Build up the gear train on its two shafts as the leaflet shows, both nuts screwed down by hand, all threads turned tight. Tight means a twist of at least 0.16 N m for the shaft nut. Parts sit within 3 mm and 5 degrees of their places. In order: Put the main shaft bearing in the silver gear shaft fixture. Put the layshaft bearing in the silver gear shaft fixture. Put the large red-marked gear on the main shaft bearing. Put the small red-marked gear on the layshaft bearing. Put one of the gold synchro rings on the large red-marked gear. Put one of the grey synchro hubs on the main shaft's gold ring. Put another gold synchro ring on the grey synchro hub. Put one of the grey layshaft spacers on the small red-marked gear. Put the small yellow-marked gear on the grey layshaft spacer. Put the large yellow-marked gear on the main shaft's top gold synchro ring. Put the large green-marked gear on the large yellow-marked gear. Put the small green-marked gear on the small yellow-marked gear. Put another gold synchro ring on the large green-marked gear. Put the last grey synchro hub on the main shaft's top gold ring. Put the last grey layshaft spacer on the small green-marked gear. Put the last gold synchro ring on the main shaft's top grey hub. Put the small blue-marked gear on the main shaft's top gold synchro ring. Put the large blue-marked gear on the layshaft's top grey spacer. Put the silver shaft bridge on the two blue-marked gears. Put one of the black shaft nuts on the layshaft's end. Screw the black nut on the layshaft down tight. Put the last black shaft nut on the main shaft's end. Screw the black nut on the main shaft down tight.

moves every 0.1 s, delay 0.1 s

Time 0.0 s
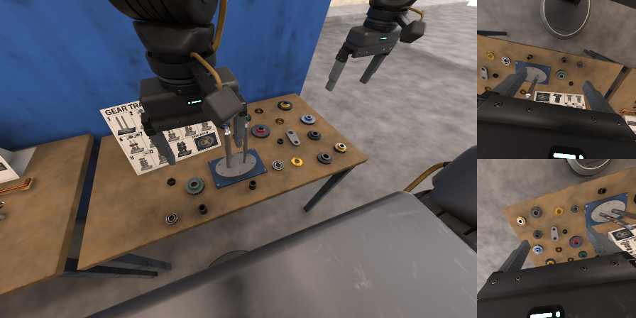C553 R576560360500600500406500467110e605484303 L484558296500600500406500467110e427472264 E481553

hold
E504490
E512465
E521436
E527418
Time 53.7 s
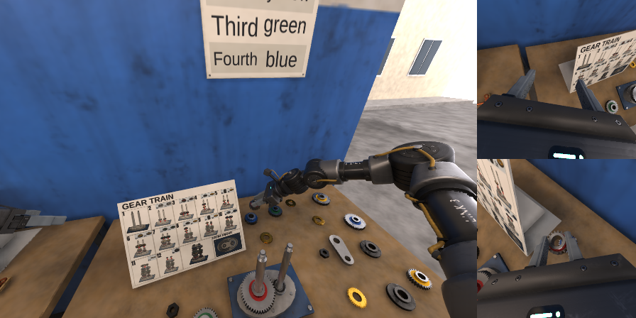C530 R516630378432571520528500596032e607552328 L375587321514577563598500479080e341542223 E489530

R507460460500482500500e520481484
R507460459500481500500
R506460458500481500500
R506459456499481500500
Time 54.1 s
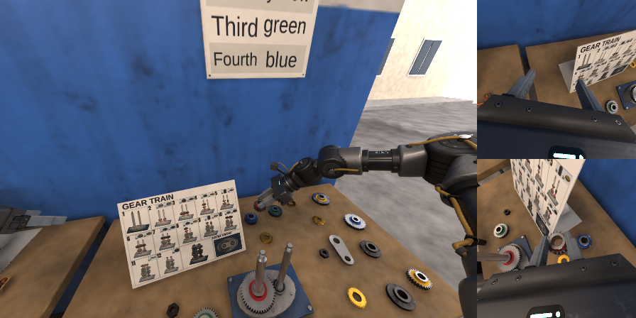C530 R519614361429571502503499600032e615543322 L375587321514577563598500479080e341542223 E489530

R507461455499482500500
R508466454500483500500
R509471452500483500500e513483483
R512476450500483500500e513486483
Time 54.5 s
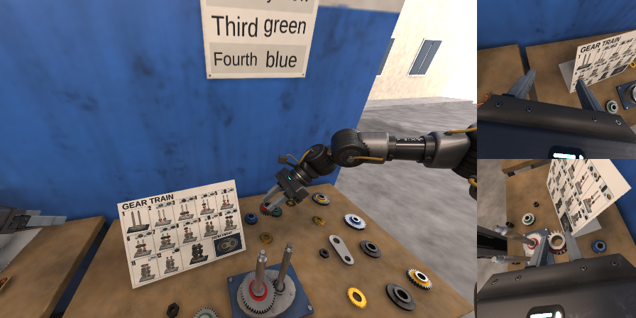C530 R522599343431571484478500597032e621535315 L375587321514577563598500479080e341542223 E489530

R514482450499484500500e514491483
R515490452499486501500e515497483
R515497456499488501500
R512501465500491500500
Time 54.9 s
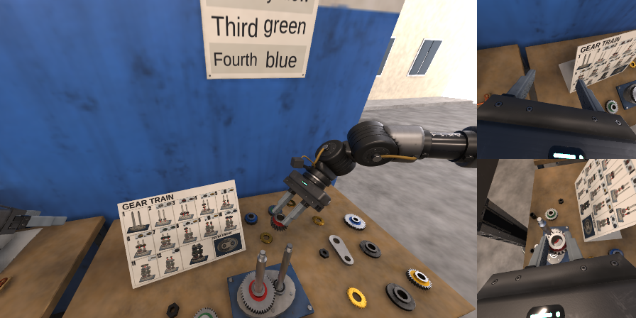C530 R527592322436571470457500590032e627531308 L375588321514577563598500479080e341542223 E489530

R509504474500493500500
R504504486
R501501495
hold
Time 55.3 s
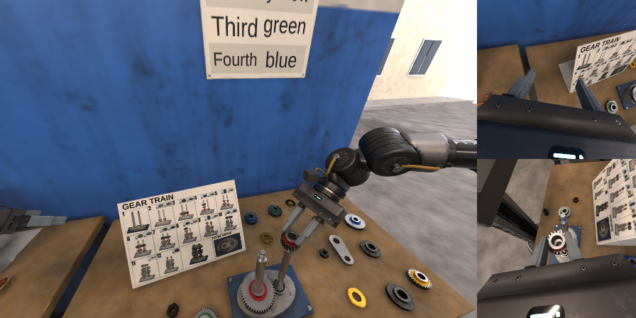C530 R531593311439571464448499585032e630533304 L375587321514577563598500479080e341542223 E489530

hold
hold
R501503500
R501507500
R501509500
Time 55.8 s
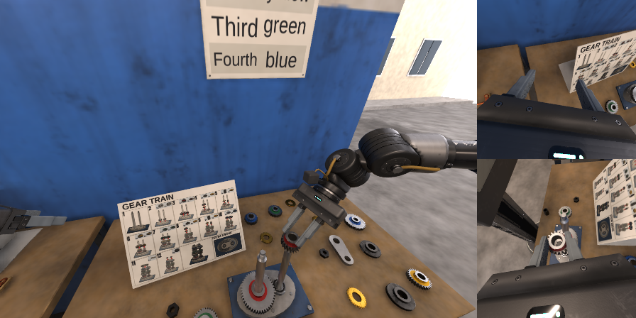C530 R531594311439571463448499585032e631533304 L375588321514577563598500479080e341542223 E489530

R500510500
R500511500
R500511500
R500512500
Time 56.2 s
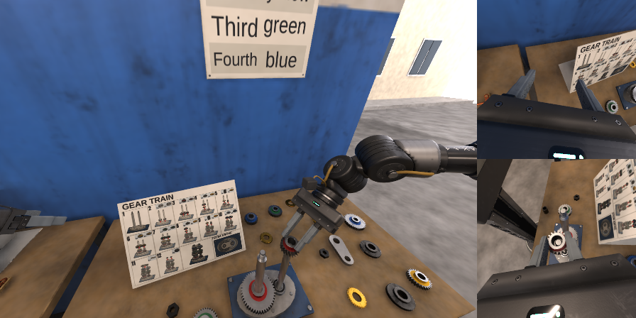C530 R531599311439570463448500585032e630535305 L375588321514577563598500479080e341542223 E489530

R500514500
R500523499
R500532500
R501543500
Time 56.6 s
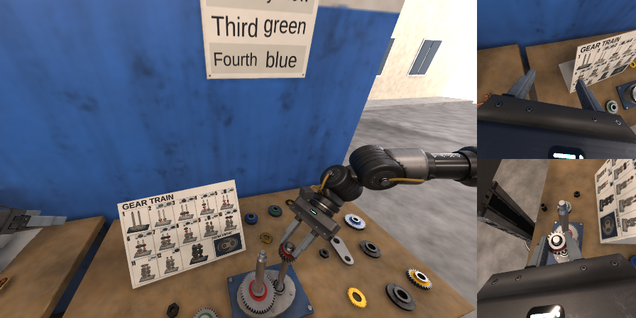C530 R531607311439571463448499585032e630539307 L375588321514577563598500479080e341542223 E489530

R501551500
R500554500e493536513
R499556500e493538513
R500553499
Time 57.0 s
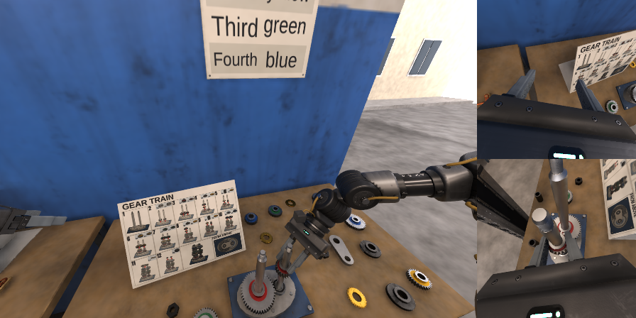C530 R531628311439570463448500585032e627550313 L375588321514577563598500479080e341542223 E489530

R500548499
R500540499
R501531499
R501521499
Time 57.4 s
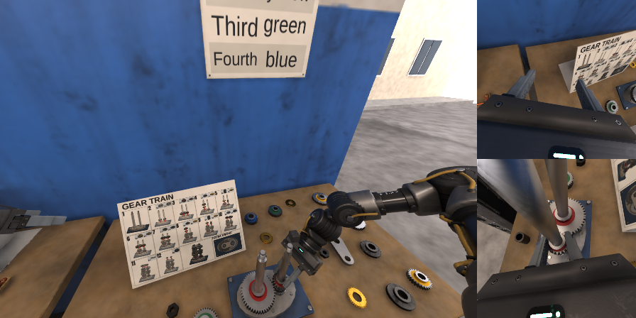C530 R531647311439570463448499585032e624562317 L375587321514577563598500479080e341542223 E489530

R500512499
R500506499
hold
hold
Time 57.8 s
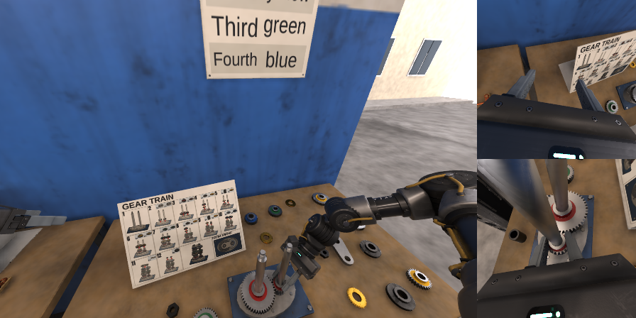C530 R531651311439570463448499585032e622566318 L375587321514577563598500479080e341542223 E489530

hold
R500500500500500500500
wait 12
R500500500500500500514
R500500500500500500512
hold
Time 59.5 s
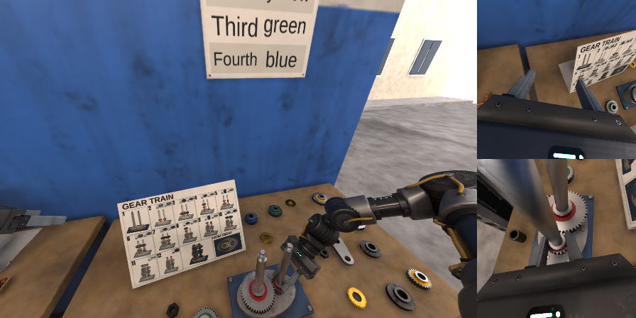C530 R531651311439570463448499585032e622566318 L375587321514577563598500479080e341542223 E489530

hold
hold
hold
R504499504500501500500
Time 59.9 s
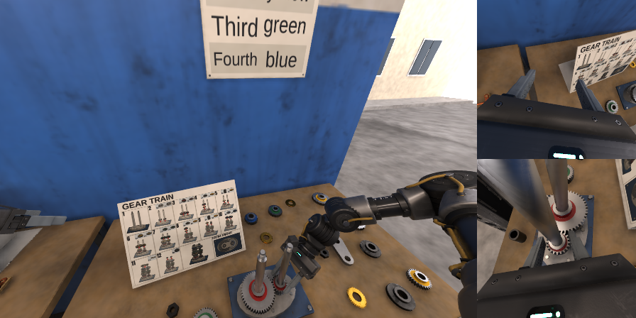C530 R531651311439570463448499585044e622566318 L375587321514577563598500479080e341542223 E489530

R513497513500503499500
R521496526500507499500
R525496538500512500500
R525497546500516500531
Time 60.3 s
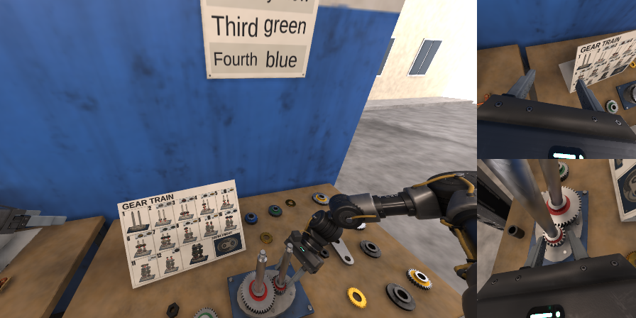C530 R536650316438571466452500588044e626564315 L375587321514577563598500479080e341542223 E489530

R523498549500518500500
R520498547500519500500
R517498544500519500500
R516498544500519500500e504498495
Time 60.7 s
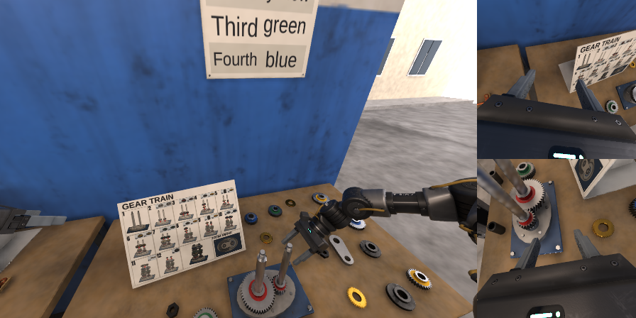C530 R545649336431570482475500597074e631564310 L375587321514577563598500479080e341542223 E489530

R515498543500519500500e503500497
R514498543501518500500e502503499
R514499542500518500500e500502499
R514498542500519500500e499501501
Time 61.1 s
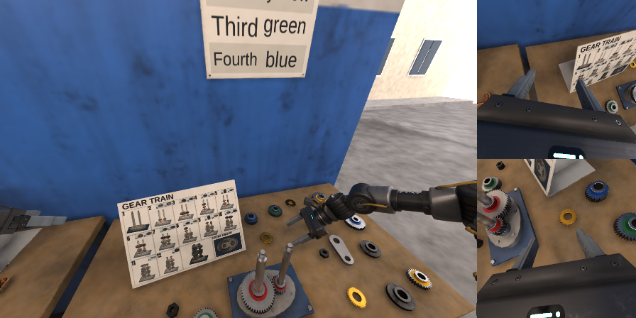C530 R552648354429570501502500600075e632565308 L375587321514577563598500479080e341542223 E489530

R515500542501519499500e499504500
R515501542501519500500e498506502
R514503543500519500500
R513505544500519500500
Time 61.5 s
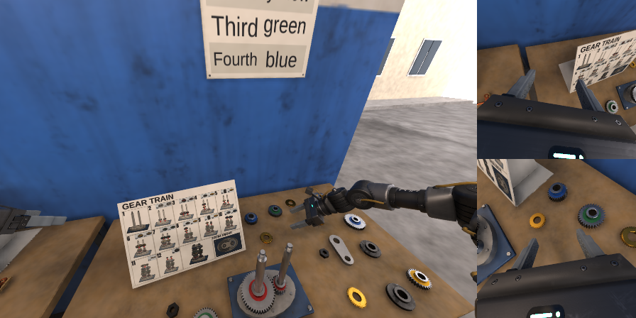C530 R558648372432570520529500596075e632566309 L375587321514577563598500479080e341542223 E489530

R512507545501518500500
R513508545501518500500
R514508546500519499500
R515509547500518499500
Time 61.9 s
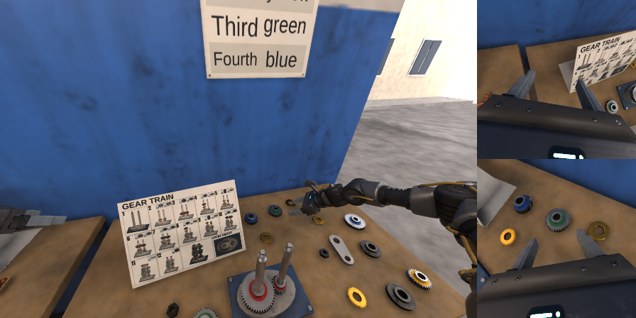C530 R563651391439570537553500585075e627570313 L375587321514577563598500479080e341542223 E489530

R515510546501516500500
R513510540501513500500
R510508531500510499500
R506505521500507499500
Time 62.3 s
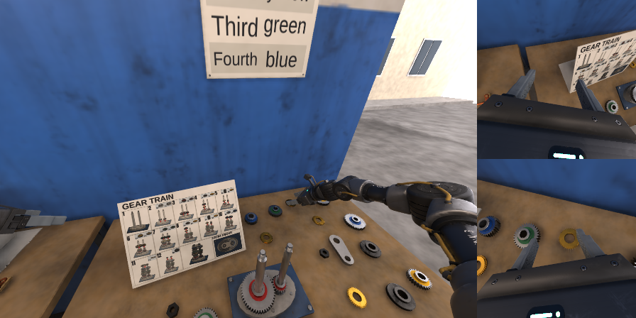C530 R569655409450570550571500571075e618575320 L375587321514577563598500479080e341542223 E489530

hold
hold
hold
hold
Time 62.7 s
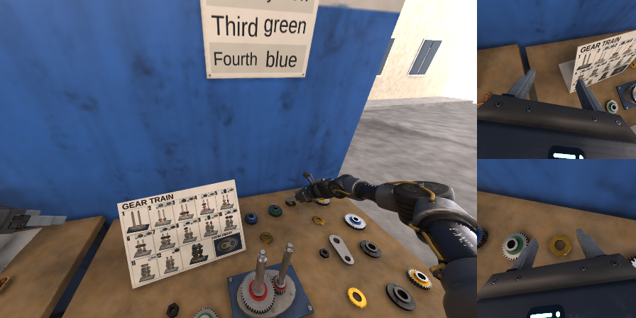C530 R571656415453571553575500566075e615577322 L375587321514577563598500479080e341542223 E489530

R500510501
R500520501
R500523499
R500519499
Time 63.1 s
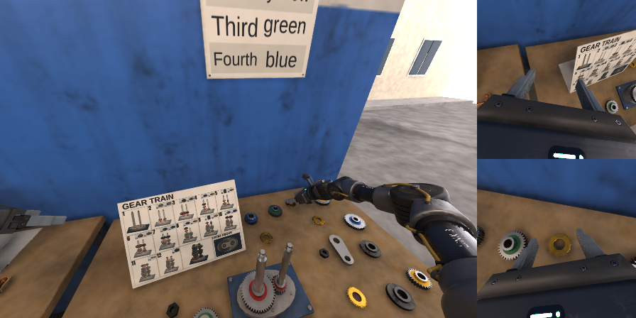C530 R571660415453571553575500566075e613579323 L375587321514577563598500479080e341542223 E489530

R500513499
R500507500
R500504500
R500503501
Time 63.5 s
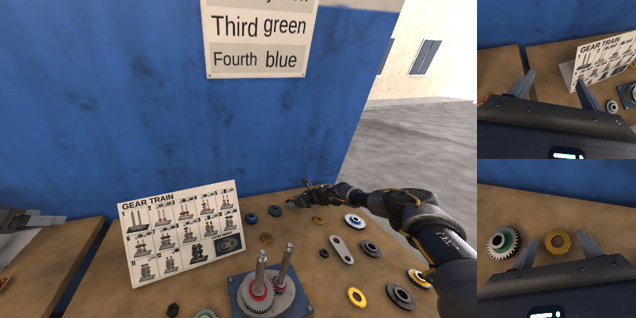C530 R571666415453571553575500566075e611583323 L375587321514577563598500479080e341542223 E489530

hold
R500501500
hold
R500500500500500500460
hold
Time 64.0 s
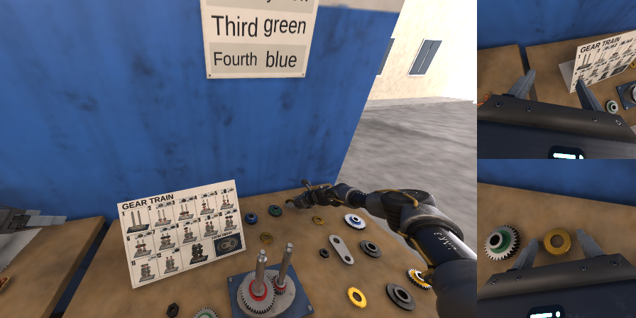C530 R571667415453571553575500566075e610584323 L375587321514577563598500479080e341542223 E489530

hold
hold
hold
hold
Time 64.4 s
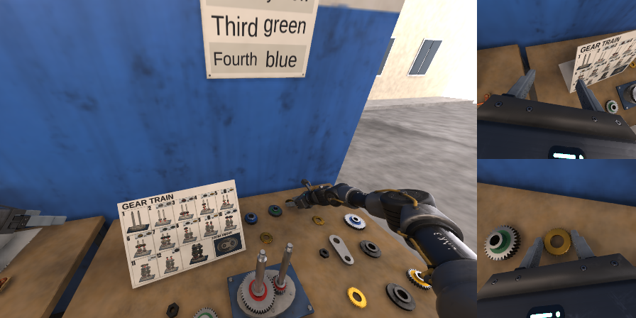C530 R571667415453571553575500566055e610584323 L375587321514577563598500479080e341542223 E489530

hold
hold
R492488498
R483475497500501500500
R472464495
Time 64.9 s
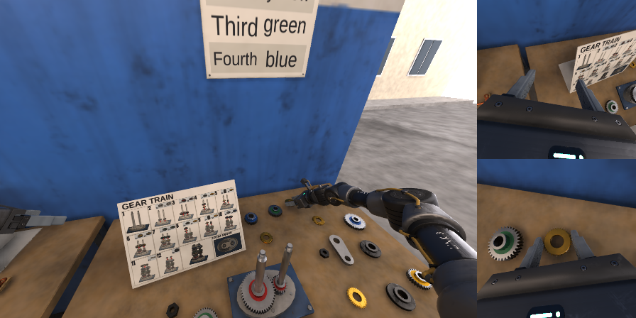C530 R569664414453571553575500566055e611583323 L375587321514577563598500479080e341542222 E489530

R466460493500502500500e506474502
R462458492500503500500e503473503
R462459492e499474504
R461460491500502501500
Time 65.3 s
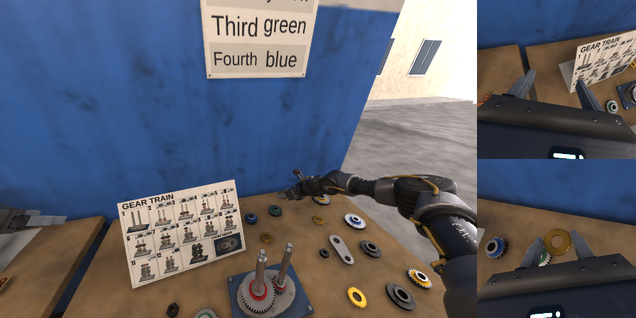C530 R555647412456571555578499563055e614572324 L375587321514577563598500479080e341542223 E489530

R458461491500503501500
R457464489500503500500
R456465489500503500500
R455464489500503500500
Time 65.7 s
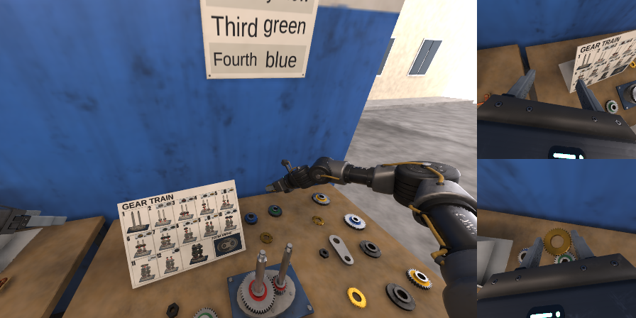C530 R537632407458570557580500560055e611564326 L375588321514577563598500479080e341542223 E489530

R456463490500503500500
R458462489500503500500e474475512
R460464489500503500500e472474511
R460464489500502500500
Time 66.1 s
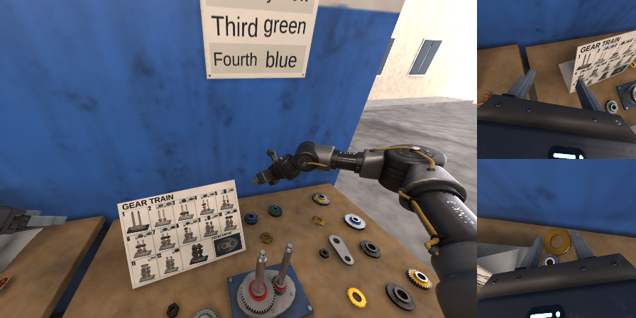C530 R519617403460570559583500556055e602556331 L375588321514577563598500479080e341542223 E489530

R461463490499502500500
R462464491499503500500
R464467493
R471474494
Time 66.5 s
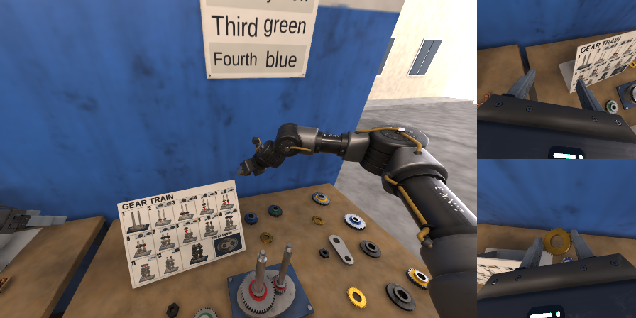C530 R503602399462571560585500553055e588545335 L375587321514577563598500479080e341542223 E489530

R480480496501501500500
R490489498
hold
hold
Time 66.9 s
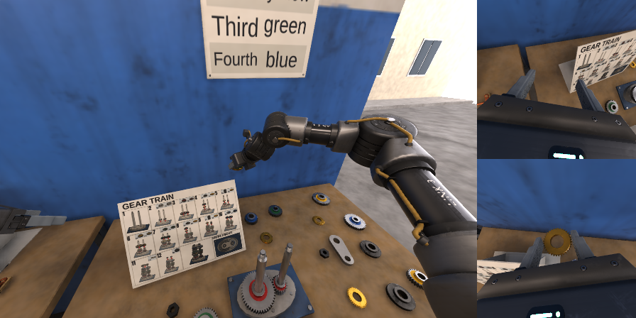C530 R496595398463570561585500552055e580539336 L375587321514577563598500479080e341542223 E489530

hold
hold
B498500500
B491500500
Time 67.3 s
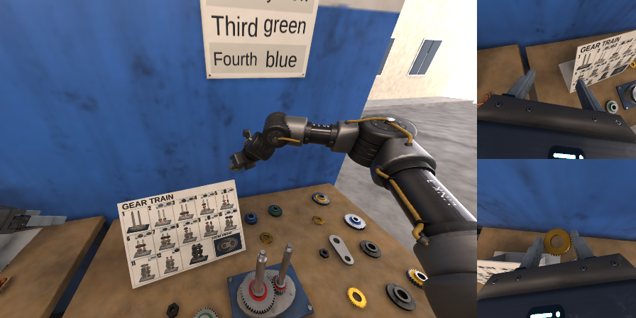C530 R496595398463570561585500552055e580539336 L375587321514577563598500479080e341542223 E489530

B480500500
R501497497500500500500 B470500500
B461500500
B453500500
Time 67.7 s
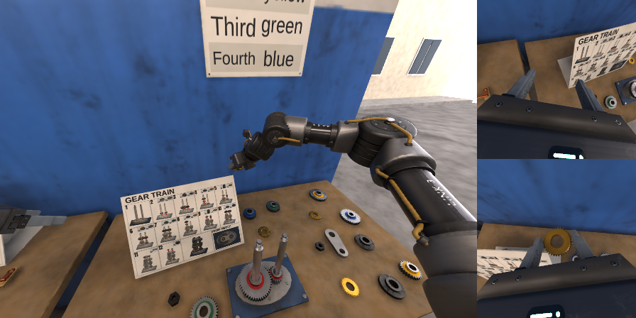C530 R496595398463571560585500552055e579539337 L375588321514577562598500479080e341542224 E489530

B445500500
B439500500
B436500500
B433500499
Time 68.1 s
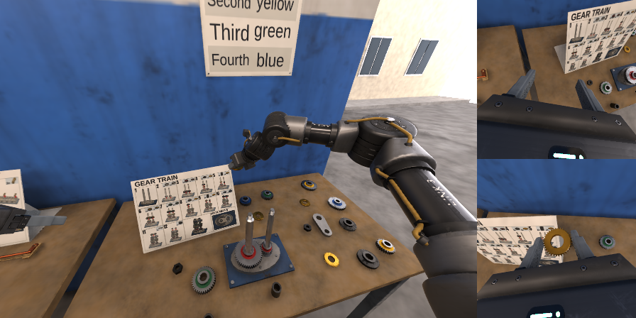C530 R496595398463571560585500552055e579539339 L375588321514577563598500479080e340542226 E489530

B432500499
B432500500
R500499499 B436500500
B439500500
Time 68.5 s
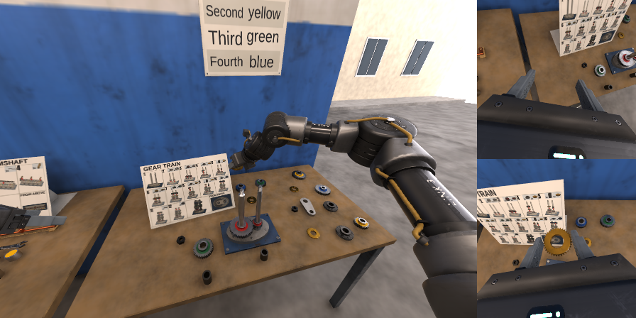C530 R496594398463570561585500552055e579539340 L375587321514577563598500479080e340542227 E489530

B446500500
B452500500
B460500500
B469500500
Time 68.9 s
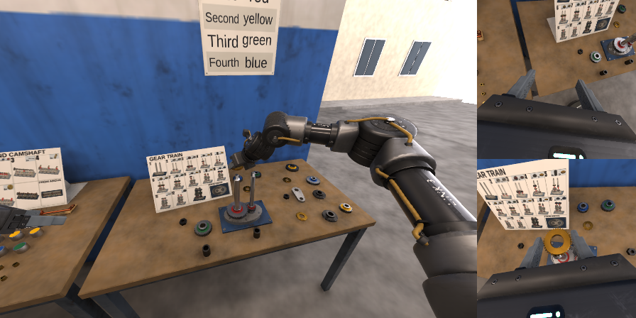C530 R496594398463570561585500552055e579539339 L375587322514577563598500479080e340542225 E489530

B479500500
B489500499
hold
hold
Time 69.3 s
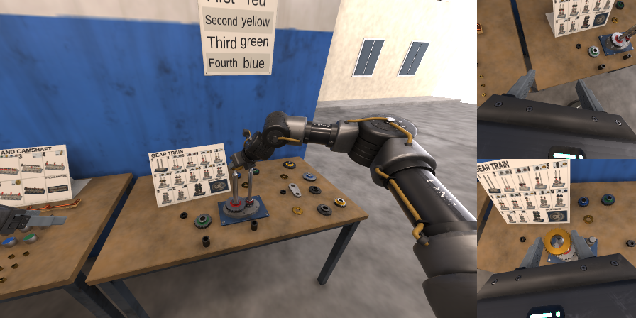C530 R496594398463570561585500552055e579539337 L375587322514577563598500479080e341542224 E489530

hold
hold
hold
hold
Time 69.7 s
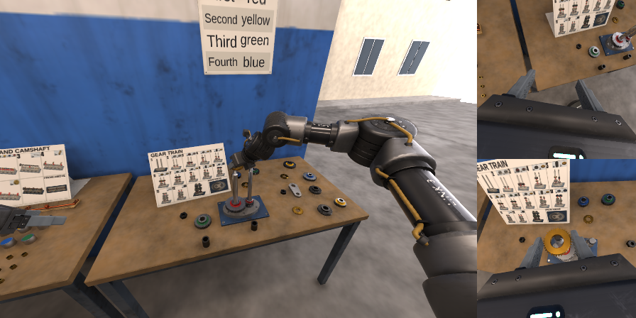C530 R496595398463571560585500552055e580539336 L375587321514577563598500479080e341542223 E489530

hold
R499501502
R496502507
R493504512
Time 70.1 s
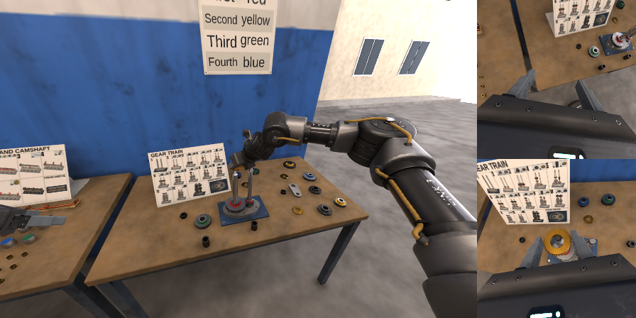C530 R495595398463571560585500552055e579539336 L375587321514577563598500479080e341542223 E489530

R494506510
R498508504
R501509501
R501509500
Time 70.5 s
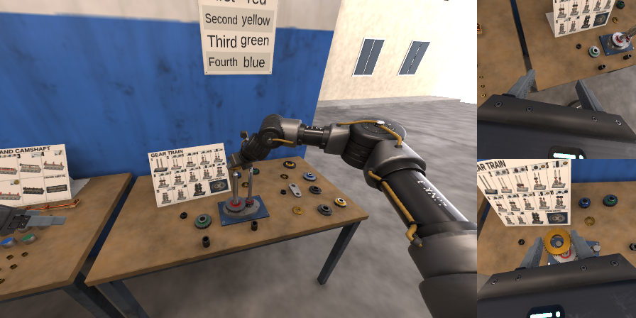C530 R494598401463571560585500552055e577541337 L375588321514577563598500479080e341542223 E489530

R501510500
R500511499
R500512500
R499512500
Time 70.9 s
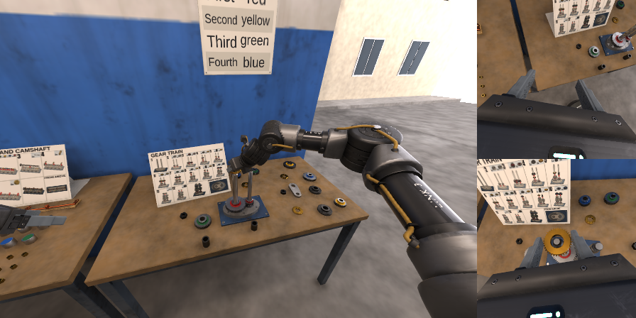C530 R494602401463571560585500552055e577544338 L375587321514577563598500479080e341542223 E489530

R500513499
R500514499
R500519500
R500527501
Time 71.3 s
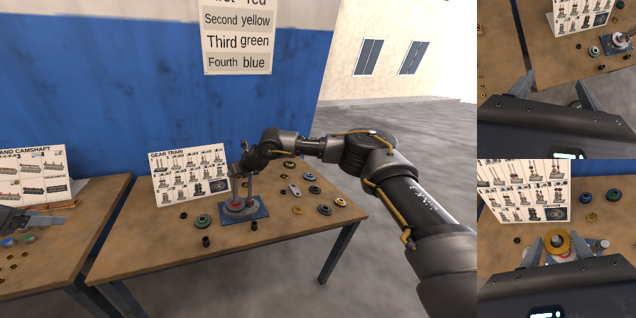C530 R494608401463571560585500552055e577548338 L375587321514577563598500479080e341542223 E489530

R500536501
R500542501
R499547501e497528502
R499548501e495527501 Le500500500
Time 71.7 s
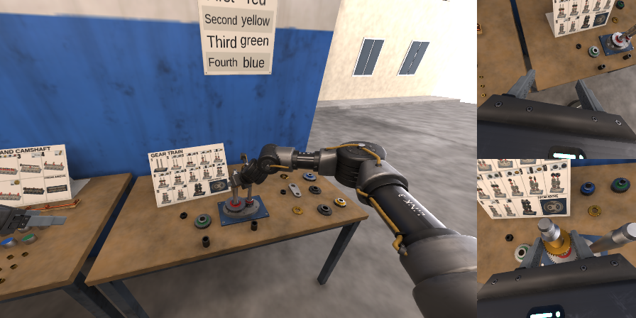C530 R494624402463571560585500552055e577557339 L375587321514577563598500479080e341542223 E489530

R500545501
R500540500
R500533501
R500527500
